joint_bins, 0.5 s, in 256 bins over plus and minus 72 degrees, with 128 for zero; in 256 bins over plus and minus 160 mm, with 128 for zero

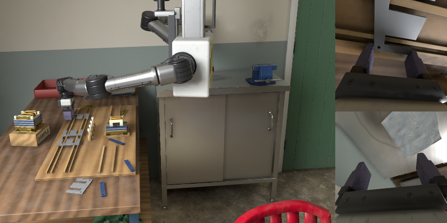R joints 115 29 69 119 67 86 29, 48 -623 283, 0 0 -100, 0 100 0, 94. L joints 79 15 -90 57 83 -82 57, 660 100 32, 0 0 -100, -24 97 0, 64. Torso joints 304. Base. Camera -167 1787 703, 16 -92 -35, -99 -16 -2

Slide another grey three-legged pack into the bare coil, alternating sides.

128 128 128 128 128 128 128 255 130 131 129 135 129 125 131 144 128 128 128 128
